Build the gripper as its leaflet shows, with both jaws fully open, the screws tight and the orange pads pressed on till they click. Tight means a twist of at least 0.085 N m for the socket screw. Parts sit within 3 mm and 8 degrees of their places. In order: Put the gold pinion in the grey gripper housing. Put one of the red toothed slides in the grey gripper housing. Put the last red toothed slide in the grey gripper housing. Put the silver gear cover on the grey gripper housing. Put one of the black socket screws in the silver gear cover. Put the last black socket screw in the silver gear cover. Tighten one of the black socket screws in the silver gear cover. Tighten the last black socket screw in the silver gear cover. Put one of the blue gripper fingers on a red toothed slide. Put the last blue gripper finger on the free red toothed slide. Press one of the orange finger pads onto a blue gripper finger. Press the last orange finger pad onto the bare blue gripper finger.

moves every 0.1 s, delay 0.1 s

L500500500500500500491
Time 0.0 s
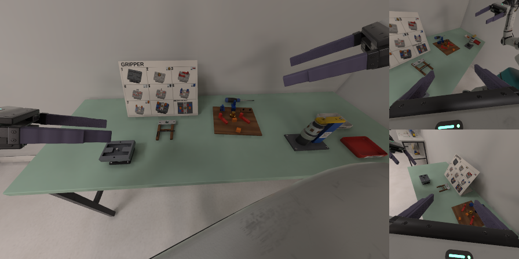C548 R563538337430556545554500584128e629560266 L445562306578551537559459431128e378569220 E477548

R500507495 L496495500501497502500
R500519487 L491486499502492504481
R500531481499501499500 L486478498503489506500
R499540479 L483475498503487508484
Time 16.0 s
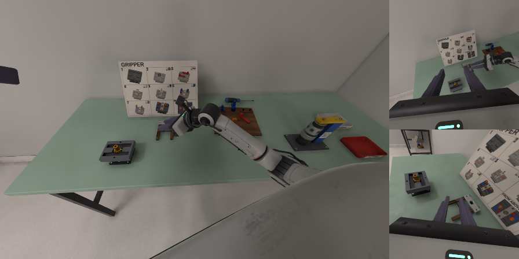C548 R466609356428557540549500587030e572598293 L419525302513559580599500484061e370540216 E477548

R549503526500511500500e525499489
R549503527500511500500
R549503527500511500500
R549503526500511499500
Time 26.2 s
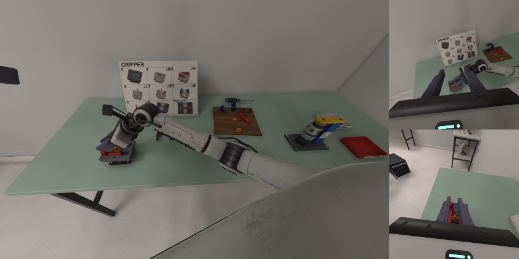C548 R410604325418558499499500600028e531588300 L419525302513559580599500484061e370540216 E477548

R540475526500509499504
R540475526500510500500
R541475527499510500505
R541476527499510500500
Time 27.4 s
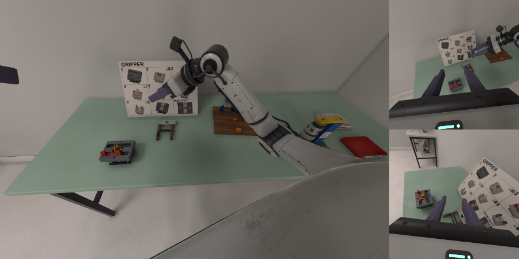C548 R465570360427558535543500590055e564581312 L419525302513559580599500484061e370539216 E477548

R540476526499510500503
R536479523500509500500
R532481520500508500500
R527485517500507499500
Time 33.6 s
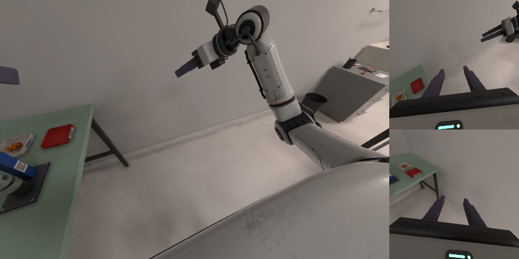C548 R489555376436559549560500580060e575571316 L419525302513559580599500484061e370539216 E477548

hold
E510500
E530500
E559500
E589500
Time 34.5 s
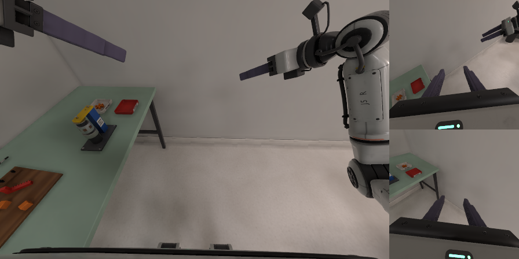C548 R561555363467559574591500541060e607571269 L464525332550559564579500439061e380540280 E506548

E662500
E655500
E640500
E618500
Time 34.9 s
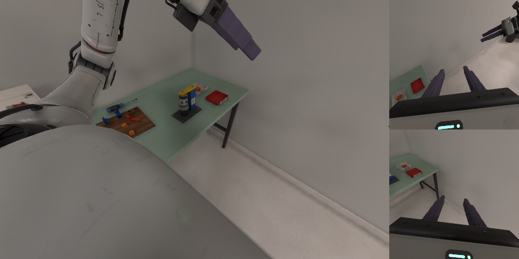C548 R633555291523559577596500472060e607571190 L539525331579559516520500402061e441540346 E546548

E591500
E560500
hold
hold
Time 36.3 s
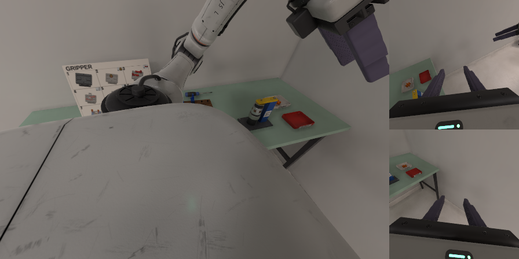C548 R646555221557559557571500430060e575571144 L577526313580559491490499401061e495539362 E575548

L481505542499482501500
L481505541499481501500
L481506540499481501500
L481506540499482501500
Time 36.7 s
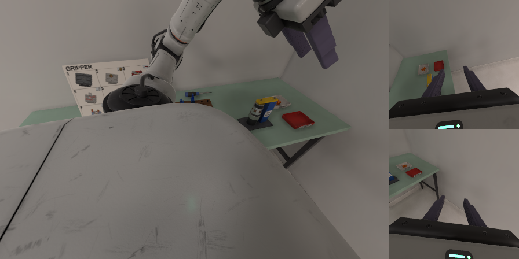C548 R646555221557559557571500430060e575571144 L569528332579560513518497402061e479537364 E575548

L480507540499482501500
L480508539499481501500
L481509538499481501500
L481511537499482501500
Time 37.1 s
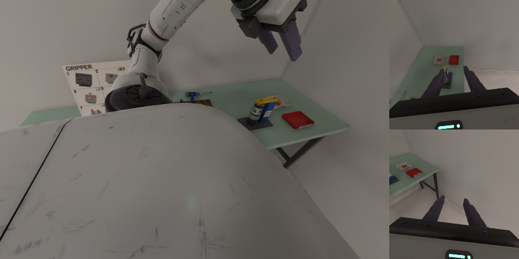C548 R646555221557559557571500430060e575571144 L560531349572561533545496411061e463533362 E575548

L480511536499482501500
L480512535499482501500
L480514534499482501500
L480515532499481501500e491496496
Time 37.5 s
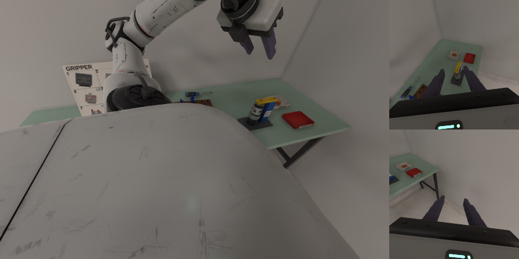C548 R646555221557559557571500430060e575571144 L552536365559563550568495427061e451528358 E575548

L480516531499481501500
L481518530499481501500
L481520528500482501500
L481522526500482501500
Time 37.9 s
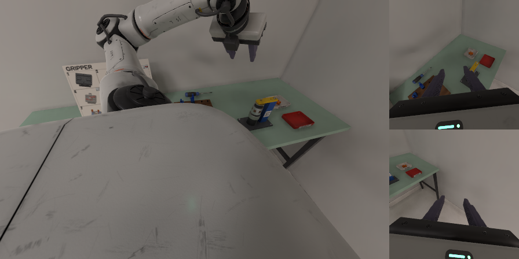C548 R646555221557559557571500430060e575571144 L543544379542565564586494449061e447526356 E575548

L481523525499481501500
L482525524499481500500
L482527522499482500503
L482528520499482501500
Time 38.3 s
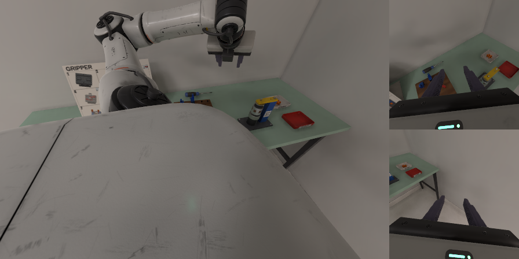C548 R646555221557559557571500430060e575571144 L535555390522566572597494475061e448525356 E575548

L482529518499482501495
L483530517499481501500
L483531516499481501488
L483533515499482501500
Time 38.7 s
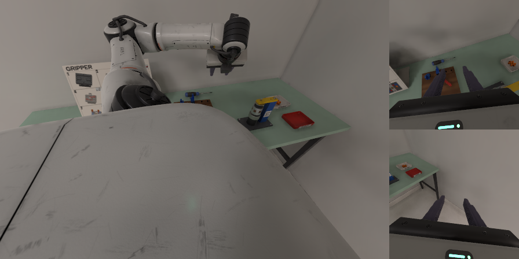C548 R646555221557559557571500430060e575571144 L527568398500567574600495504052e452526358 E575548

L483535514499482501496
L484536512499482501500
L485537511499482501496
L485538509499482500500
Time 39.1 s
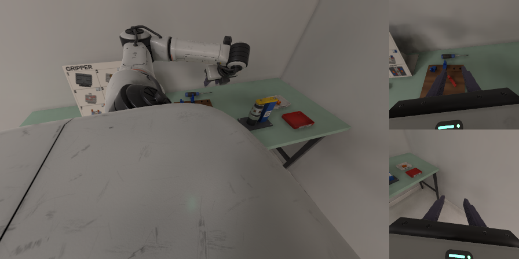C548 R646555221557559557571500430060e575571144 L520584404479568570595497531044e458531361 E575548

L485538509499482500496
L485538509499482501500
L485539508499482501496
L486538508499483500500
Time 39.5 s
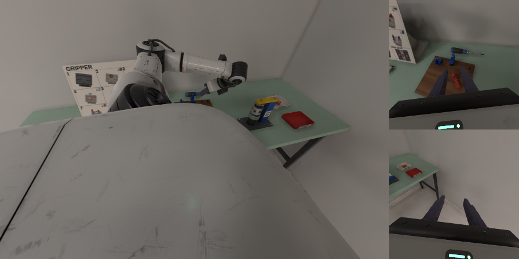C548 R646555221557559557571500430060e575571144 L513601408460569560582499557036e466540363 E575548

L488536507499485500500
L492530504499490500500
L497521502500495500500
L499510501
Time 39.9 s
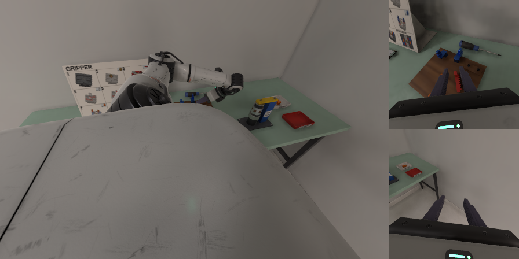C548 R646555221557559557571500430060e575571144 L508616411448570550569500572036e472548363 E575548

L500503500
hold
hold
hold
L497507505499499500495
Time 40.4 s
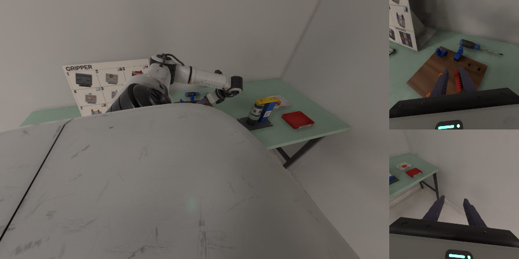C548 R646555221557559557571500430060e575571144 L508617411448569550569500572036e473549363 E575548

L494514509499498500486
L496518506
L499516502
L500509500
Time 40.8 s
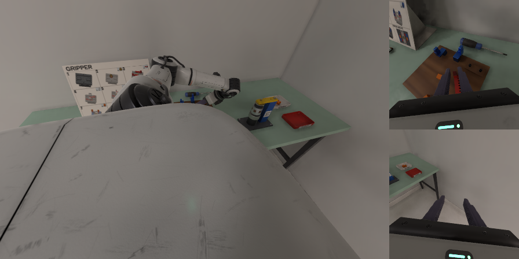C548 R646555221557559557571500430060e575571144 L507623413447570548568501574022e474551363 E575548

L500503500
hold
hold
L500500500500500500479
hold
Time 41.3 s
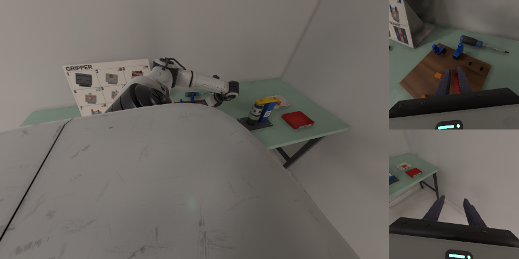C548 R646555221557559557571500430060e575571144 L507625413447570548568500574022e474552362 E575548

hold
hold
hold
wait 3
L502487498500504500500
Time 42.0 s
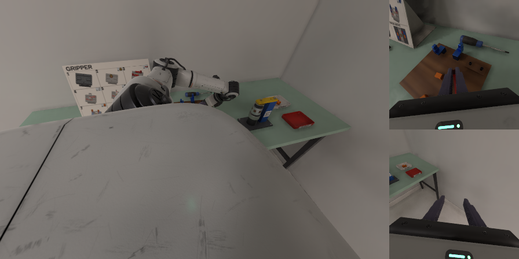C548 R646555221557559557571500430060e575571144 L507625413447570548568500574010e474552362 E575548

L504474496500508500500
L507470494500513500500
L509473493500517500500
L510474492500518500500
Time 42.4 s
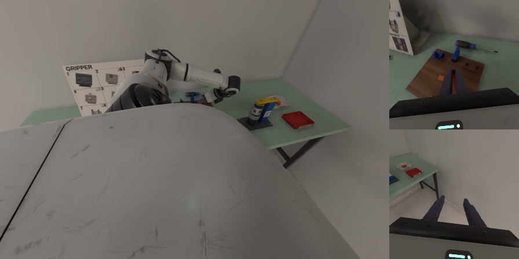C548 R646555221557559557571500430060e575571144 L509615411456570556579500562010e470546363 E575548

L511473491500518501500
L511473490500519501500
L511474491499519500500
L511474491499518500500
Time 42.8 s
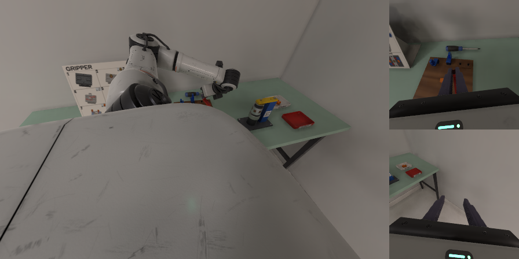C548 R646555221557559557571500430060e575571144 L514603407473569567593501536010e461535362 E575548

L511473490500518500500e480479492
L512474489500519500500
L511475489499519500500
L511476488499519500500
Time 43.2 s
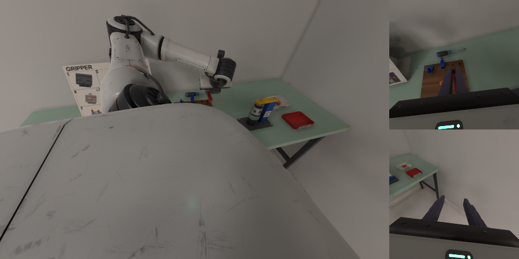C548 R646555221557559557571500430060e575572144 L519591402493569572600501508010e453525359 E575548

L512476487500519500500
L513477485500519500500
L513478484500519500500
L513479484500519500500
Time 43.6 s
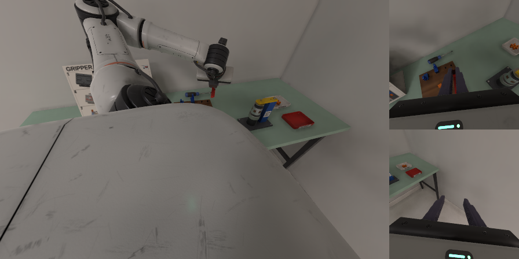C548 R646555221557559557571500430060e575572144 L524581396514570570598501479010e443516352 E575548

L513480483499519500500
L513481481499519499500
L513482480500519499500
L513484479500519500500
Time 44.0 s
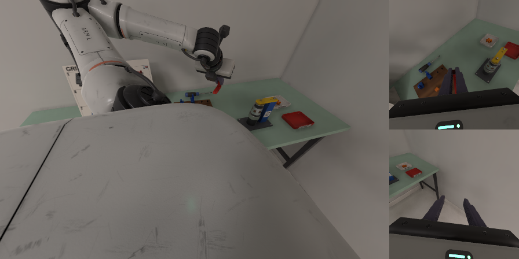C548 R646555221557559557571500430060e575572144 L530572388534570563588501452010e435510344 E575548

L513485478500518500500
L513486477500519500500
L513486476500519500500
L513488475499519500500
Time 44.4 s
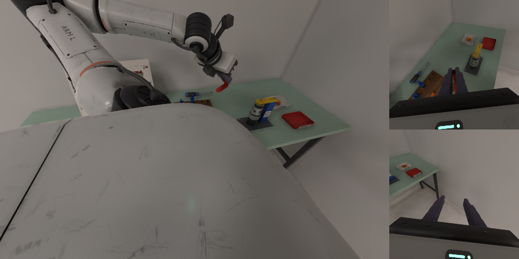C548 R646555221557559557571500430060e575572144 L536565378551570551570501429010e428508337 E575548

L513489474499519500500
L513490473500519500500
L514491472500519500500
L514492471500519500500e498514505
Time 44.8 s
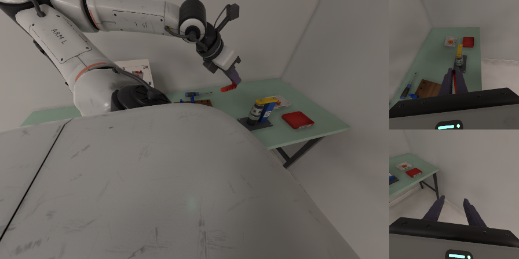C548 R646555221557559557571500430060e575572144 L542560366563570534547501412010e425508334 E575548

L513493470500520500500
L513494469500520500500
L513495468499519500500
L513497467500519500500
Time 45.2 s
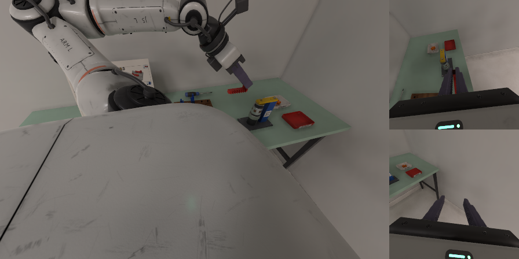C548 R646555221557559557571500430060e575571144 L548557353570570514519501402010e425514337 E575548

L513497466500519500500
L513498466500519500500
L513499465499519500500
L512501464499519500500
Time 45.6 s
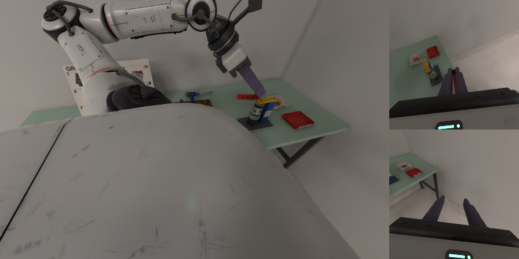C548 R646555221557559557571500430060e575571144 L553556337571570494490501400010e430519344 E575548

L512502464500518500500
L512503463500518500500
L513503462500519500500
L513504462500519500500
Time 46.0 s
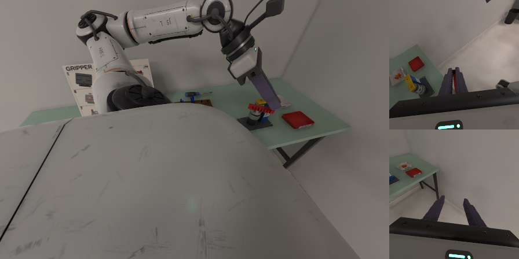C548 R646555221557559557571500430060e575571144 L559557321566570474462501407010e440524352 E575548

L512505462499518500500
L512506461499518500500
L512507460500518500500
L512508459500518500500
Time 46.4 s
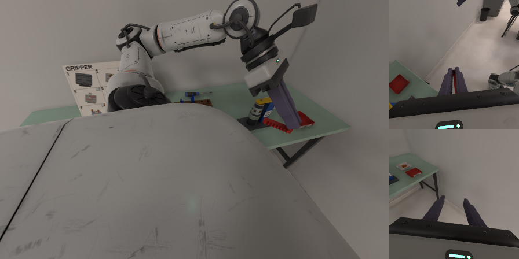C548 R646555221557559557571500430060e575571144 L564559304556570456438500422010e457531361 E575548

L512509458500519500500
L512510458500519500500e555522502
L512510458500518500500e554520497
L512511458500518499500
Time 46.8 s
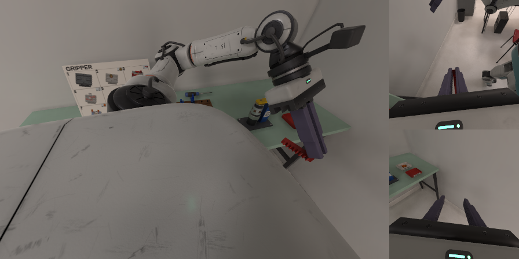C548 R646555221557559557571500429060e575571144 L569564285541570442418500443010e481543364 E575548

L512512457500518499500
L512512457500518500500
L512512457500518500500
L512512458500519500500
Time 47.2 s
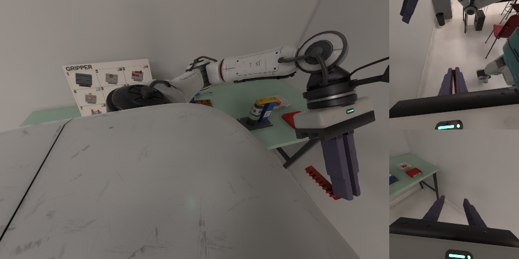C548 R646555221557559557571500429060e575571144 L574569266522570432405500469010e505551358 E575548

L512511458500519499500
L511511459500517499500
L510511462500516500500
L508509470500513500500
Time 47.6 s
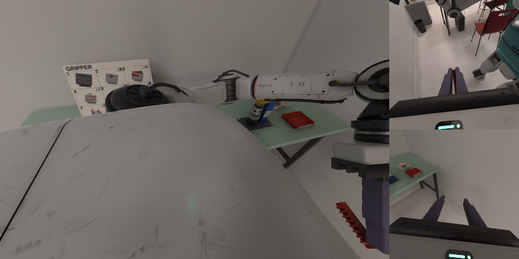C548 R646555221557559557571500429060e575571144 L579574247502570429400500497010e526556345 E575548

L506506479500509499500
L503503490500504499500
hold
L500500501499500500500
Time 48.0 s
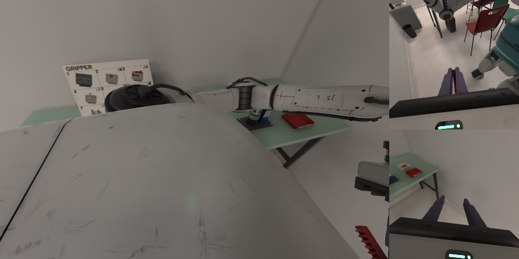C548 R646555221557559557571500430060e575571144 L582577239494570429400500509010e536558336 E575548

hold
L501499500
hold
B499500500
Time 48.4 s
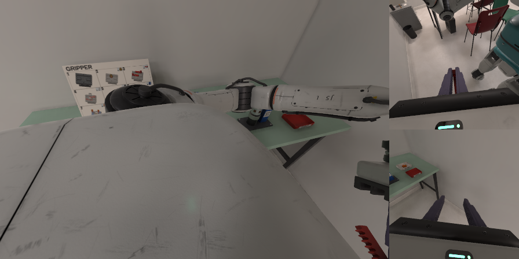C548 R646555221557559557571500430060e575571144 L582576240494570429400500509010e535558336 E575548

B492500500
B480500500
B466500501
B454500501
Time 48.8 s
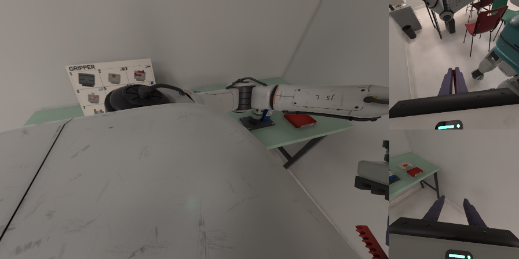C548 R646556221556559557571500430060e576571145 L582576240494570428400500509010e537558336 E575548

B445500501
L499500500 B441500501
B441500501
B445500501
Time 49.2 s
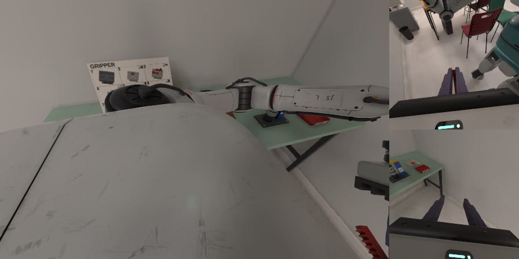C548 R646555221557559557571500430060e579571145 L582576240494570429400500509010e539558337 E575548

B452500501
B463500500
B476500500
B490500500
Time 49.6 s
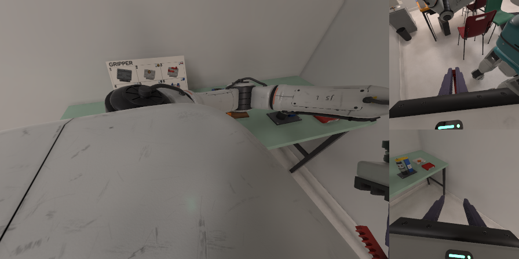C548 R646555221557559557571500430060e577572145 L582576240494570429400501508010e537558336 E575548

B499500503
B502500507
B501500513
B500500519
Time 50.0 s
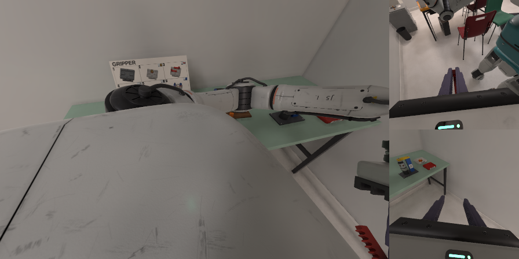C548 R646555221557559557571500430060e575571144 L582577240494570429400500509010e536558336 E575548

B499500525
R500500501 B499500530
B500500535
R500500501 B500500540
